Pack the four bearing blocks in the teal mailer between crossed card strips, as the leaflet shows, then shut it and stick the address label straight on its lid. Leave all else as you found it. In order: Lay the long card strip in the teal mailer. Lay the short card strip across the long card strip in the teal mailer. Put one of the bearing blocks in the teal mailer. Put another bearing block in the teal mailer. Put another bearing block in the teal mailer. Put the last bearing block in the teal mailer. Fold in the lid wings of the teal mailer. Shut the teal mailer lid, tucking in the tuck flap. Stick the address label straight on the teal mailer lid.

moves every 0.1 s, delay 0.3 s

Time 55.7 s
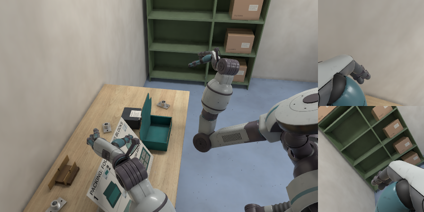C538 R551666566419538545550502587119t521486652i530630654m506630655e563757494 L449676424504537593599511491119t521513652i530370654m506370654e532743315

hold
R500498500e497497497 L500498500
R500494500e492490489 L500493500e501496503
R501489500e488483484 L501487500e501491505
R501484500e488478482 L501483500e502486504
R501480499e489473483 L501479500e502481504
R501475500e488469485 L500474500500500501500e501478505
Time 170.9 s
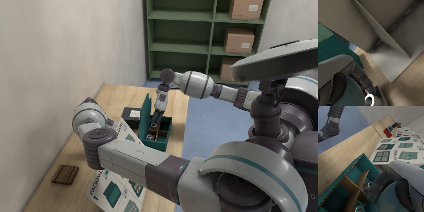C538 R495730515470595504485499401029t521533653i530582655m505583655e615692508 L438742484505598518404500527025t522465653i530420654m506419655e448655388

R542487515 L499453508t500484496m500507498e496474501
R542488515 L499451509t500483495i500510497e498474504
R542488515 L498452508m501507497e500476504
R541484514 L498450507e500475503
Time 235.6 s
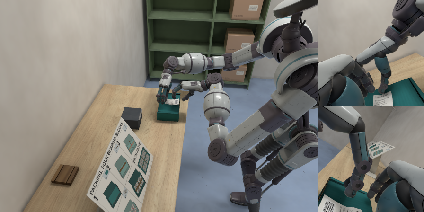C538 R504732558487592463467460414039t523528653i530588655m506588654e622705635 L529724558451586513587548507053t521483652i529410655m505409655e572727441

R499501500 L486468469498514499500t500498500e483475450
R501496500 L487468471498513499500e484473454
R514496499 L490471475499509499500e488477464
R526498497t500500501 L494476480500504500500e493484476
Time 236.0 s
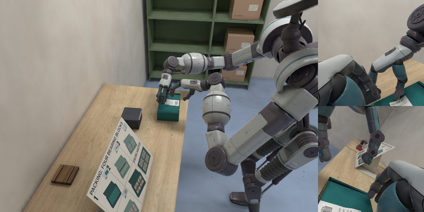C538 R504732558487592463467461414040t522527653i530588655m506588654e622705635 L526713545455587519588547491061t521484653i529403655m505402655e567720425

R522505499t503506500 L499486488e497491488
R509511500t504508500 L501496496500500500500e499497496
R500511500t504506499
Rt504503500
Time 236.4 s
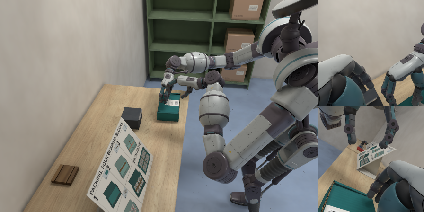C538 R511731557486592463467460414048t517520654i530588655m506588654e629704638 L522699534459588524586546478060t521482653i529402655m505402655e561710408

Rt504501500
R499505498t503499500
R500500498t503497501
R502494498t503496501
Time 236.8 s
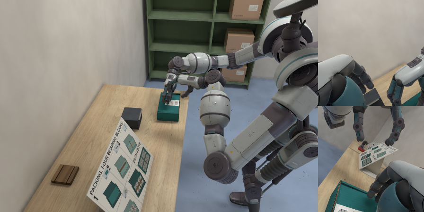C538 R512733558486592463467461414037t520530653i530588655m506588654e629705638 L522699534459588524586546478060t521482653i529402655m505402655e561710408

R513493498t502496501
R524497498t499499500
R520506498t498500500
R508511499
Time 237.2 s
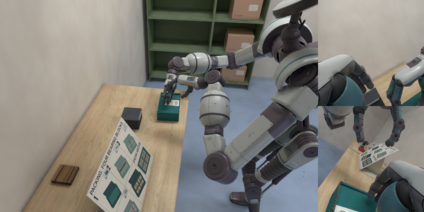C538 R512732557487592463467460414039t523528653i530588655m506588654e629705638 L522699533459588524586546478060t521482653i529402655m505402655e561710408

R500510499
hold
hold
Rt498497500
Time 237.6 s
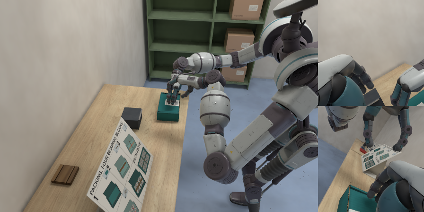C538 R520733557486592462467460415039t522529653i530588655m506588654e636704640 L522699534459588524586546478060t521482653i529402655m505402655e561710408

hold
Rt498496501
L498500500
Rt498495501 L497501500
L498501500
Rt497494501
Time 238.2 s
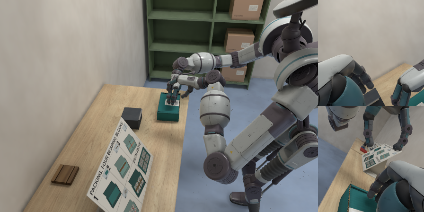C538 R520733557487592463467461414038t522530653i530588655m506588654e636704640 L522699534459588524586546478060t521482653i529402655m505402655e561710408

hold
Rt497494501
R499502499t497493501
R499497499
R503494498
R511496497
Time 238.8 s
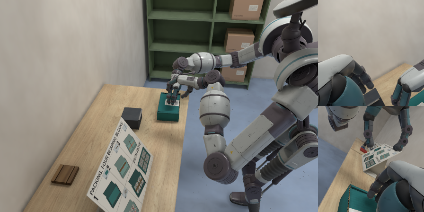C538 R520733557487592463467461414038t522529653i530588655m506588654e636704640 L522699533459588524586546478060t521482653i529402655m505402655e561710408

R513502497t501502500
R507509499t502504499
R501510500
Rt502502500
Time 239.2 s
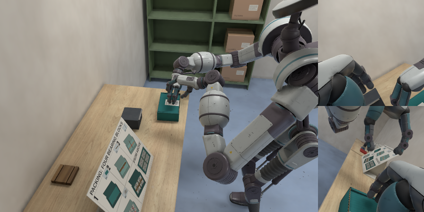C538 R522732556486592463467460414044t519523654i530588655m506588654e637703641 L521699534459588524586546478060t521482653i529402655m505402655e561710408

Rt501500500
hold
R500502498t501498501
R500496497t501497501
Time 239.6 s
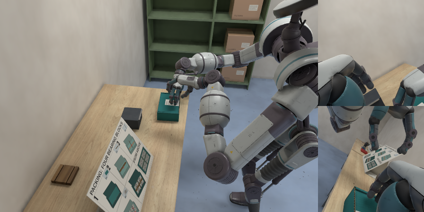C538 R524733556486592463467460414038t521529653i530588655m506588654e639703641 L522699534459588524586546478060t521482653i529402655m505402655e561710408

R499493492t501497501
R497495486
R498502486
R499509492t499500500e498503498
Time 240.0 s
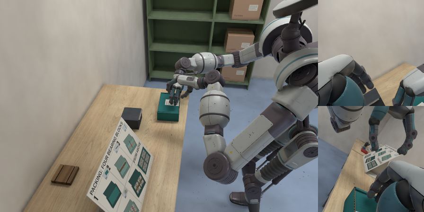C538 R523732555486592463467460414040t522528653i530588655m506588654e638704641 L521699533459588524586546478060t521482653i529402655m505402655e561710408

R500510498
hold
hold
hold
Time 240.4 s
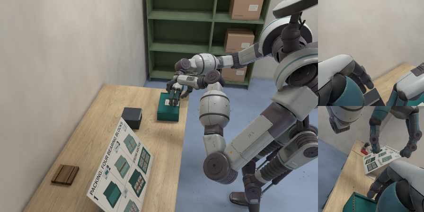C538 R523733551486592462467460414039t522528653i530588655m506588654e637705640 L521699533459588524586546478060t521482653i529402655m505402655e561710408

R499502499t499496501
R497496500t499495501
R490493501
R479495502t500498500
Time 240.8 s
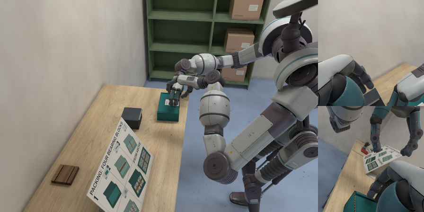C538 R523733551487592463467461414037t522530653i530588655m506588654e637704640 L522699534459588524586546478060t521482653i529402655m505402655e561710408

R478501502t500501500
R489508501
R498509500
R501507501
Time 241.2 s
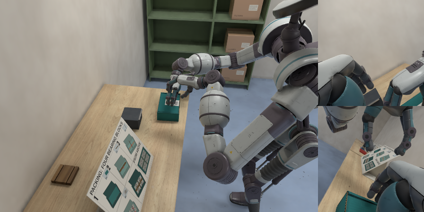C538 R516732551487592462467460415041t521526654i530588655m506588654e631705638 L521699533459588524586546478060t521482653i529402655m505402655e561710408

Rt500498500
hold
R499502499t501495500
R498496499
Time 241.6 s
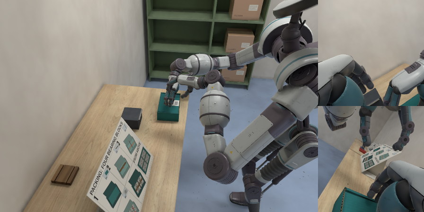C538 R516733552486592463467460414037t521531653i530588655m506588654e631706637 L522699534459588524586546478060t521482653i529402655m505402655e561710408

R491493500t500494501
R479494502t500498500
R479501502t500501500
R489509501t500502500
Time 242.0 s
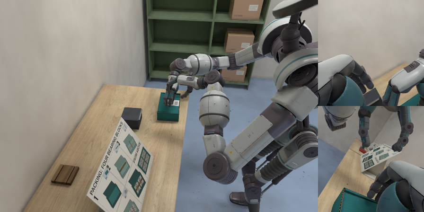C538 R515732552487592463467460414040t522527653i530588655m506588654e630706637 L521699533459588524586546478060t521482653i529402655m505402655e561710408

R497510501
hold
hold
R500505499t499496501
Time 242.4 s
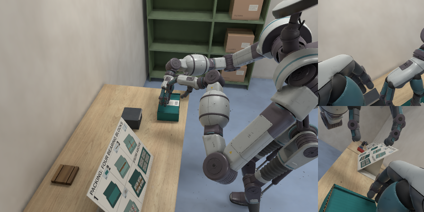C538 R508733553487592462467460414038t522530653i530588655m506588654e624707634 L521699534459588524586546478060t521482653i529402655m505402655e561710408

hold
R500502499t499495501
R500496500t499494501
R500493505t499494501
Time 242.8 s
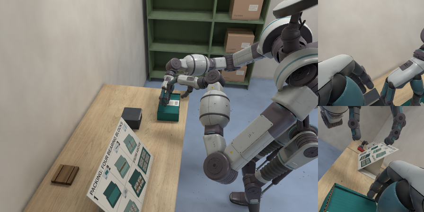C538 R508733553487592463467460414037t522531653i530588655m506588654e624707634 L522699533459588524586546478060t521482653i529402655m505402655e561710408

R501495514
R502502515t500501500
R502509508
R500509502
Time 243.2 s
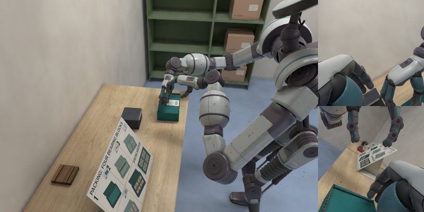C538 R508731555486592463467460414042t521525654i530588655m506588654e625706636 L521699533459588524586546478060t521482653i529402655m505402655e561710408

R500507499t501501500
hold
hold
R500503499t501498500
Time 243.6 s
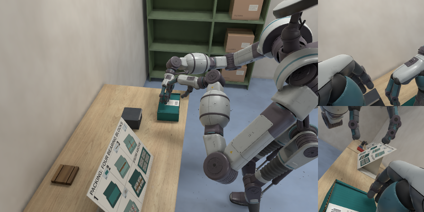C538 R509733558486592463467460414039t521529653i530588655m506588654e626706636 L522699534459588524586546478060t521482653i529402655m505402655e561710408

R500497500t500497500
R500494505
R501494513
R502501514e505494505
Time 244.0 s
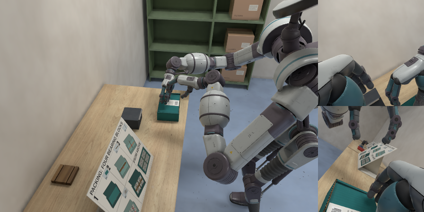C538 R509732558487592463467461414039t521529653i530588655m506588654e626706636 L521700533459588524586546478060t521482653i529402655m505402655e561710408

R501509508
R500511502t500501500
hold
hold
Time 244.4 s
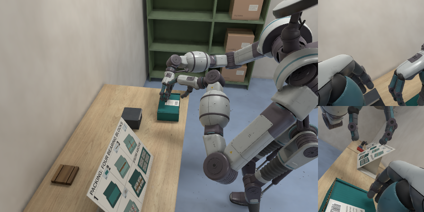C538 R509732563486592462467460415041t521527653i530588655m506588654e628704638 L521699534459588524586546478060t521482653i529402655m505402655e561710408

Rt500497501
R500502498
R502496498
R509494498t501496501
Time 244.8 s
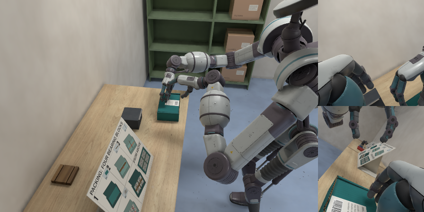C538 R509733563486592463467460414037t521530653i530588655m506588654e628704638 L522699534459588524586546478060t521482653i529402655m505402655e561710408

R520496497t501498500
R522502497t501500500
R513508499t500501500
R502509500
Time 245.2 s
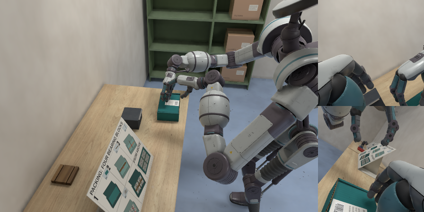C538 R512731562486592463467460414041t521527654i530588655m506588654e629703639 L521699533459588524586546478060t521482653i529402655m505402655e561710408

R499507500
R499506499
hold
R499502498t499497500
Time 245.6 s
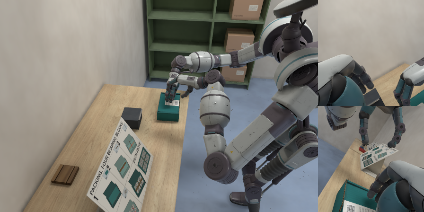C538 R517733562486592463467460414039t522529653i530588655m506588654e635703640 L522699534459588524586546478060t521482653i529402655m505402655e561710408

R501496498t498497500
R508494497t499497500
R520496497
R522502497t501500500
R512509499
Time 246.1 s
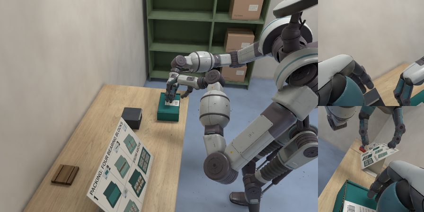C538 R517733562487592463467461414040t521528653i530588655m506588654e635703641 L521700533459588524586546478060t521482653i529402655m505402655e561710408

R502510500
R499506500t500501500
hold
R499505499t499498501
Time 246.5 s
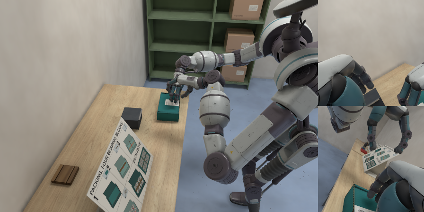C538 R524733561486592462467460415039t522528653i530588655m506588654e641702643 L522699534459588524586546478060t521482653i529402655m505402655e561710408

Rt499497501
R499501499t499492501i500504500m500504500
R498494498t499487501i500508500m500507500e498497503
R499485501499501500500t499482501i500509500m500509501
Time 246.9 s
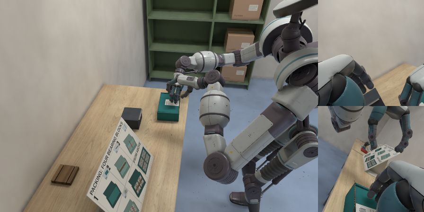C538 R524733561487592463467461414038t522530653i530588655m506588654e641702643 L522699534459588524586546478060t521482653i529402655m505402655e561710408

R501476507499503500500t500489500m500506500
R506471515499506500500t500498500i500503500
R511470522499510499500
R515470527499512499500t501503500
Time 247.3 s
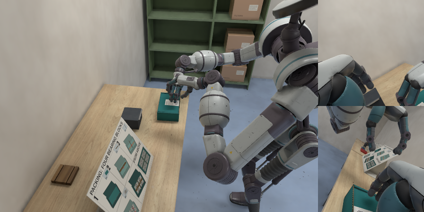C538 R524731561487592463466460415055t521519654i530595655m506595654e640701644 L521700533459588524586546478060t521482653i529402655m505402655e561710408

R517470529498513499500
R517471530498513499500
R517472530498513500500e536453521
R516474527499511500500
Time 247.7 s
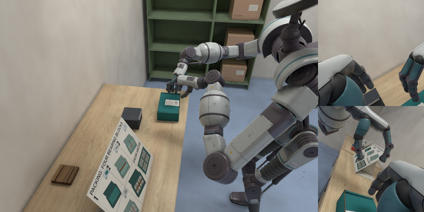C538 R529716572482592464452460422060t521517654i530598655m506598654e654686655 L521699534459588524586546478060t521482653i529402655m505402655e561710408

R513477523499508500500
R508484515499505499500
R503494507
hold
